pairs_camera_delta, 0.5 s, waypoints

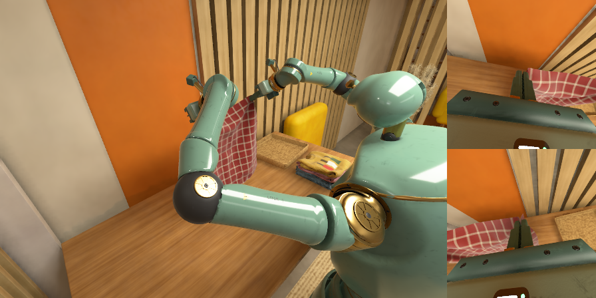R 127 -220 891, -55 24 80, 71 -35 60, 2. L -100 -106 719, -45 19 87, 78 -39 48, 1. Base. Camera 1477, -6 -87 -50

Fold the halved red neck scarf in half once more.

R: position x=-33 y=-3 z=+39 rotation rx=+1.9 ry=-1.6 rz=+1.1 grip=-2 | L: position x=-34 y=-7 z=+46 rotation rx=+2.1 ry=-1.7 rz=+1.6 grip=-1 | base forward=+0 left=+0 turn_left=+0.0
